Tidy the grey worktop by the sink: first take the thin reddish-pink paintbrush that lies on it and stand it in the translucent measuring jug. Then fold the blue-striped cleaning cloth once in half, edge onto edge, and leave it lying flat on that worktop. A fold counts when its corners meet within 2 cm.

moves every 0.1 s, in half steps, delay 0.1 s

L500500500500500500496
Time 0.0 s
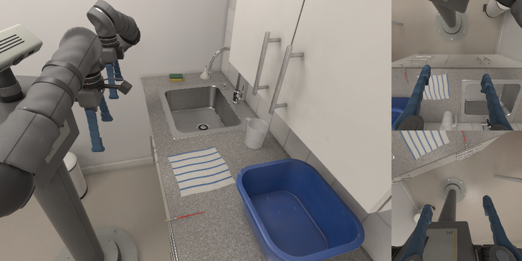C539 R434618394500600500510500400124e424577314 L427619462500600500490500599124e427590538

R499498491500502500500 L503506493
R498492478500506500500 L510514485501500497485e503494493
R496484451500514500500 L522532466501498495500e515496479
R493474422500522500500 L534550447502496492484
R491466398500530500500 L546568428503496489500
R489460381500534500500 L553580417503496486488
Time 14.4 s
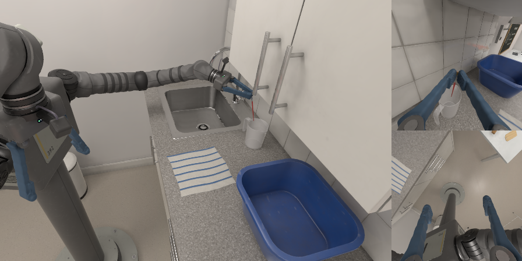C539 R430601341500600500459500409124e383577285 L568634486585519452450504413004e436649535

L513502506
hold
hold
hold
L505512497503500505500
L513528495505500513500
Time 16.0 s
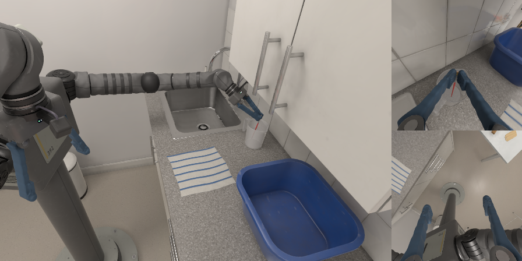C539 R430601341500600500459500409124e383577285 L581663482573554459451500413004e450638513

hold
hold
L500502500
hold
hold
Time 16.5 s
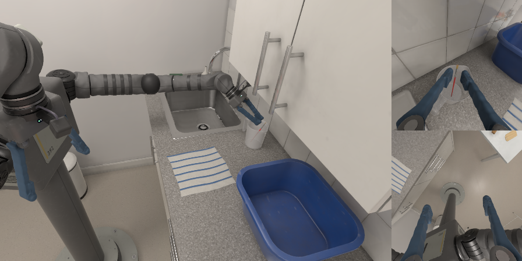C539 R430601341500600500459500409124e383577285 L581667482572556459451500413020e451639512

hold
hold
hold
R507510508500504500496 L491488505
R516524519503506501486 L478476511
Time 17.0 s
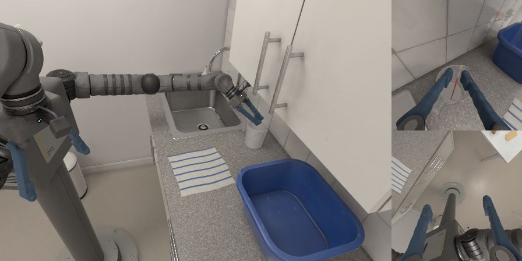C539 R430601341500600500459500409124e383577285 L581667482572556459451500413020e451639512

R532548537504512502500 L454458521
R543568553505518501474 L430450523504502502500
R553586566507522503500 L404452518508506505500
R560596573508526502481 L385466506512510509503
R564600576509526504500 L370484489517516513500
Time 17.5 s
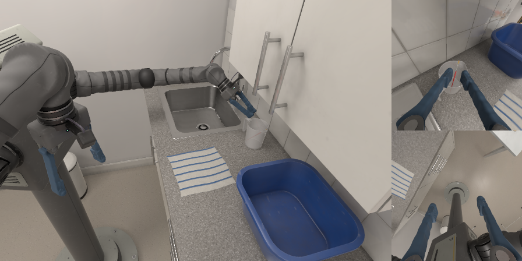C539 R437613350499600502449502414093e394582286 L569658485572557460450502413020e444639526

R565602578509528504488 L362502473522520517504
R565604578509528504500 L361514459525522518500
R565604578509528504488 L361522450526524520503
R565604578509526504500 L365528446527526521500
R565602578509526504488 L366532440526528524500
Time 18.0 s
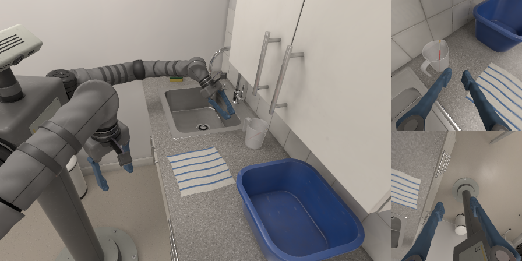C539 R451633366496600508434504425064e411591290 L542659479560570462439510421026e433635542

R565604578509526504500 L370538438526530524500
R565604578509528504488 L372540434523530523503
R565604578510528506500 L374544433523530523500
R568602578508528505492 L377548434523530523500
R567604577508526505500 L378554433522530524500
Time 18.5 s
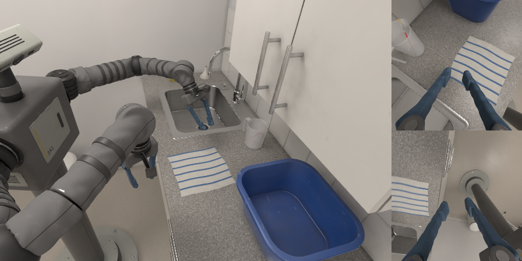C539 R464654382494599515421504439036e426602299 L516667466542584465424512437029e430631545

R567604577508526505497 L381558434522532524500
R567604577508526505500 L386564433519532524500
R567604577509528507500 L391570435519532524500
R565600573506526506500 L403576444515528521500
R563596570506524506500 L417578452513524518500
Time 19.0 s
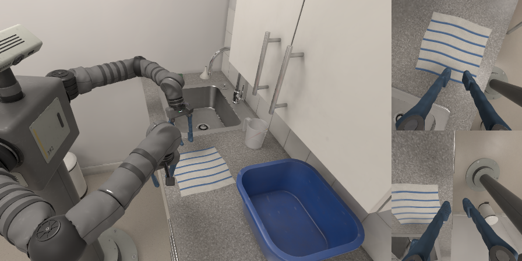C539 R477675397492598521411502455030e439615311 L493680453521594472411507456029e434631541

R556588562504518502500 L435578462509518515500
R550580556504514502500 L449574470506514510500
R545570548 L464562479504510507500
R539560542502506499500 L475550485503506505500
R531548533502504499500 L485530490
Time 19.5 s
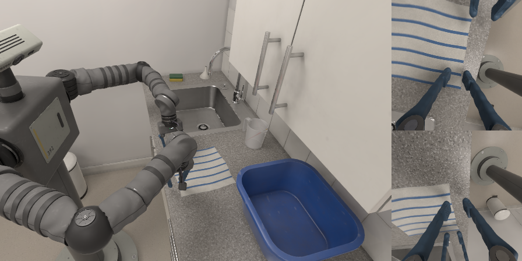C539 R487692410490597524406499465030e446626324 L481694446510596475406501466029e437635537

R523534523502504499500 L492518495
R514520515
hold
hold
hold
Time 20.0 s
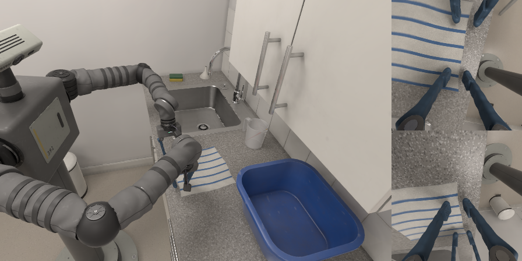C539 R491697414491596525406500467030e448631330 L480697445509597476406500467029e438637536

hold
R502508499 L500508500
R502518499 L500516500
R500524500 L500524500
R500526500500500500493 L500524500500500500494
R504520502 L504520502
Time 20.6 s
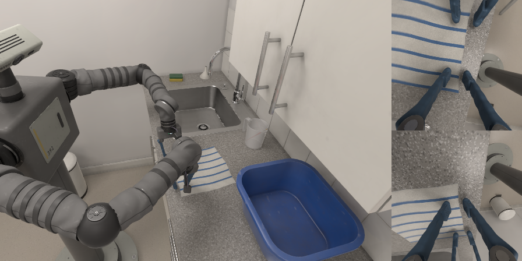C539 R491700414491596525406500467030e448632330 L480700445509597476406500467029e437638536

R508512502500500500485 L508512502500500500487
R511510503 L512506504
R514510503498500501480 L515508505500500500481
R512510504 L512506504
R511508503 L512506504500500500497
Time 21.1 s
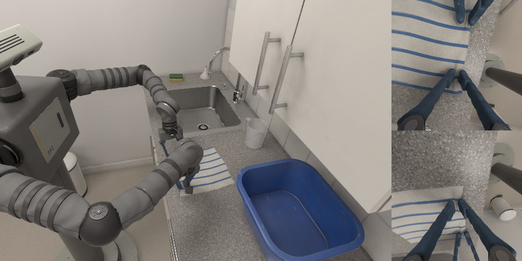C539 R493701414491597525406500467009e448633331 L482702446509597476406500467009e437639535

hold
L505504501498500501507
R503508501500500500500
R502508499500500500495 L503504501500500500495
hold
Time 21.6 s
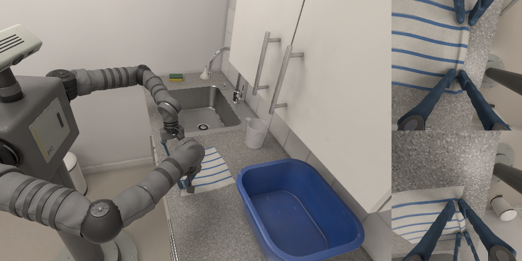C539 R494701415492597525406500467009e449633333 L483702446509597475406500467008e438639535

hold
hold
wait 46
R500506500
R503498501 L503496501
R505488501 L507486503
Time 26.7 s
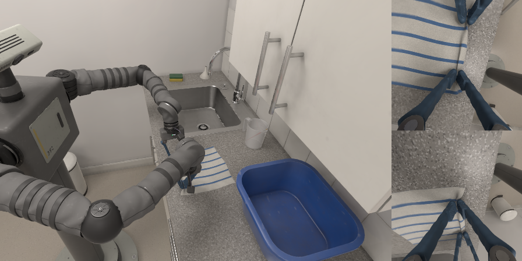C539 R494702415492597525406500467002e449633333 L483702446509597476406501467001e438639535

R511472503 L512470504
R514456503 L515454505
R515456505 L512454504
R511464503 L511462503
R507476503 L505478501
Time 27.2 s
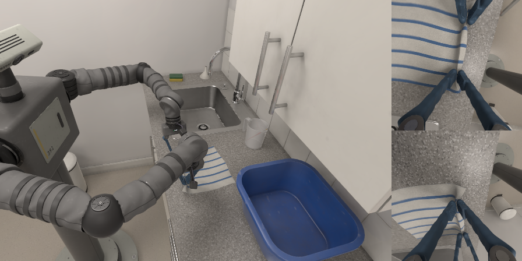C539 R496695415491597525406500467002e450630334 L485695447509597476406501467001e438636535

hold
hold
hold
R500500500
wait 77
R508490502501500497500 L508490502
R517478506502500492500 L517478506
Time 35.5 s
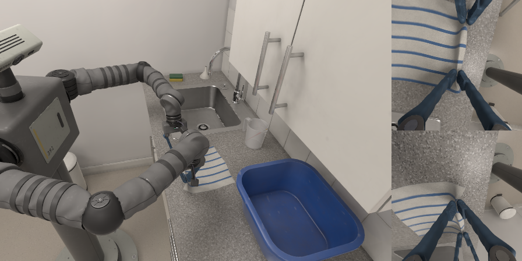C539 R497693416491597524406500467002e450628335 L486693447509597476406500467001e438635535

R535458512505500485500 L533458513
R551444519508500479500 L548446518
R571440525510500473500 L568442524
R584448531511500468500 L582450528
R596468536512500465500 L594470532
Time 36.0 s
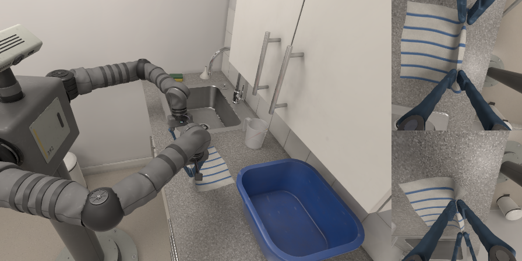C539 R504685418501596528406511467002e450624336 L493686450509597476406500467001e440630534

R602492534513500464500 L599494536
R602520534512500465500 L600520535
R599542534512502465500 L595542534
R588556531511502468500 L586558530
R576564527510502473500 L574566526
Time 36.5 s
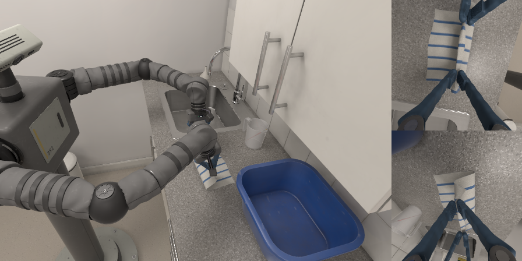C539 R524684425523591535411534469002e451628342 L513685457508597476405499467001e444628527

R559560521508500479500 L559562521
R544554515506500483500 L543556514
R529540510 L527542510
R517528506502500492500 L517528506
hold
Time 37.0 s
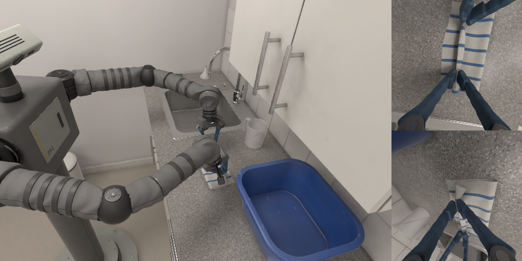C539 R536695429535585540417548471002e452637347 L524696460508597476405500467001e448633520

hold
hold
hold
hold
hold
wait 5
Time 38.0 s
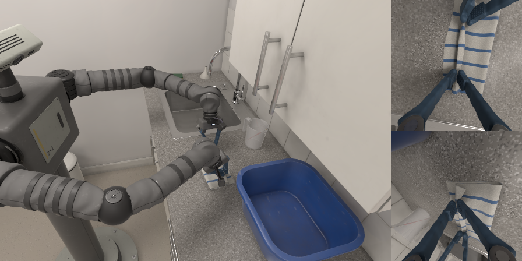C539 R537697430537584540418550471001e451639347 L525698461509597476406500467001e448634520

hold
hold
hold
hold
hold
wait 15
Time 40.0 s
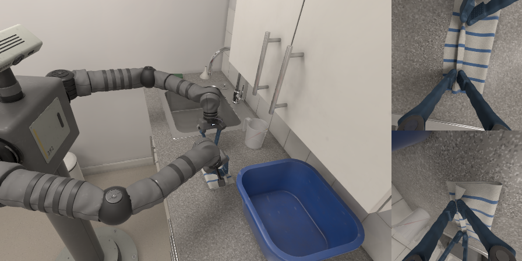C539 R537697430537584540418550471002e451639347 L525698461509597476406500467001e448634520

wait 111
R500500500500500500519 L500500500500500500525
hold
hold
hold
hold
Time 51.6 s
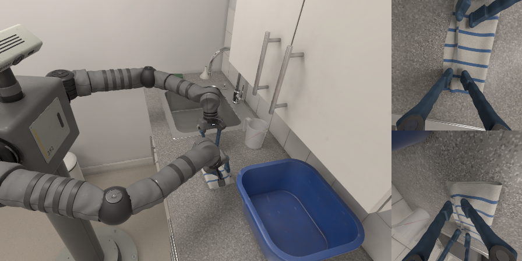C539 R537697430537584540418550471021e451639347 L525698461509597476406500467026e448634520

hold
R500498500 L500498500
R500488500 L498488501
R497478499 L497478499500500500497
R495470499501500497500 L495470499e499492503
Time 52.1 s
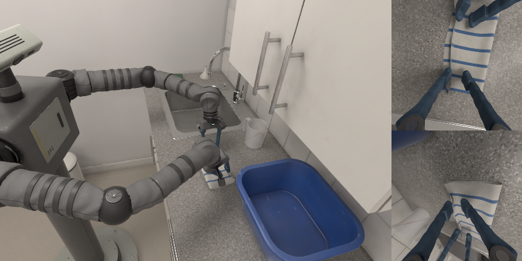C539 R537696430537584540418550471021e452639347 L525697461509597476406500467026e448634520

R493470497502500492488 L492472498500500500484
R491482496506500483500 L489484497
R488494496511500475479 L486494497498500501477
R485504495511500472500 L485502495
R486504497510500473500 L488506496
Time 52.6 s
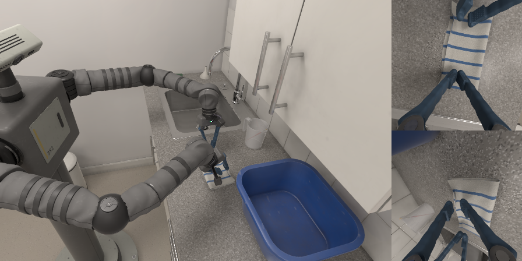C539 R535692429545578543423559473007e450638341 L523693460509597476406500467000e447632521

hold
R495502499504500491500
hold
hold
R500500500
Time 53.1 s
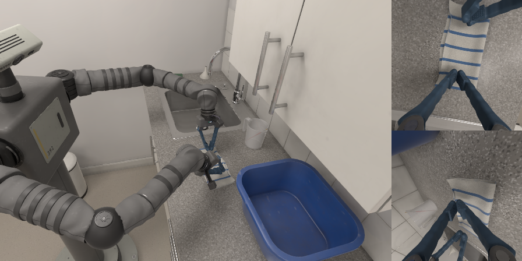C539 R534693429553572545430567476000e448642334 L522694460509596475406500467000e447633522

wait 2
R497486499 L497488499
R493472497 L493472500
R486446492 L483446499
R476426487500500500512 L472426496500500500512
R463408478 L456410493
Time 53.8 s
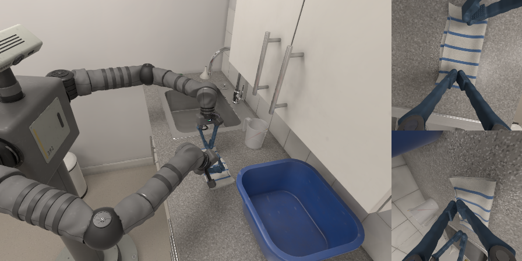C539 R533689428553572546430567476000e448641332 L521690460509596475406500467000e446631523

R449402470500500500540 L440402494501500502540
R435406462500500500540 L424406490501500502540
R422414456499500503540 L411414488501500502540
R412424450499498503540e464462424 L398424486501500502540
R407434446499498503540 L391434486501500502540
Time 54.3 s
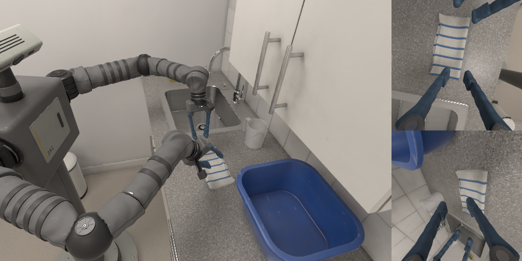C539 R523670422553571545430567476059e445630321 L509672458509597476406501467040e442622530

R407446446500498500535 L392444488499502503540
R411456448498500501526 L398456486499502503540
R429468459 L418468488499502503528
R447478469 L439478492
R471488482 L465488495
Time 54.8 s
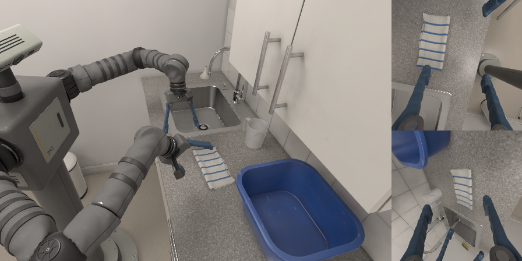C539 R505659412553571545430567476124e437624307 L488661455509597476405501467124e436618538

R485494490
hold
hold
R500502500 L500500500500500500500
L500500500
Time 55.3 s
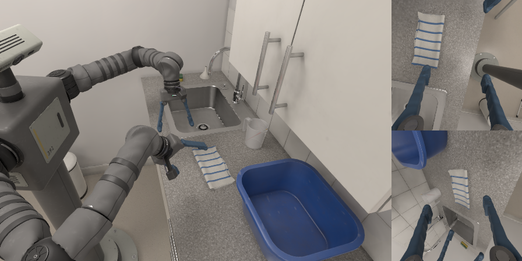C539 R501657409553572545430567476124e434623304 L484659455508597476405500468124e435617539

hold
hold
hold
hold
hold
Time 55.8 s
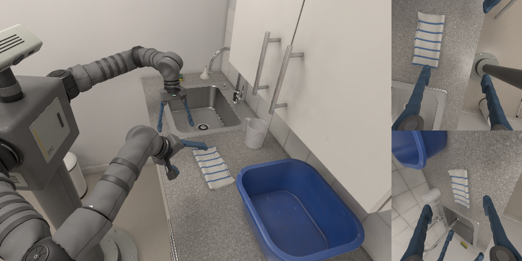C539 R501658409553572545430567476124e435623304 L484659455509597476405500468124e435617539

hold
hold
hold
hold
hold
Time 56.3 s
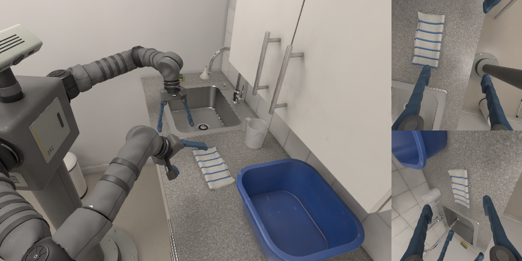C539 R501658409553572545430567476124e435623304 L484659455509597476405500468124e435617539

done
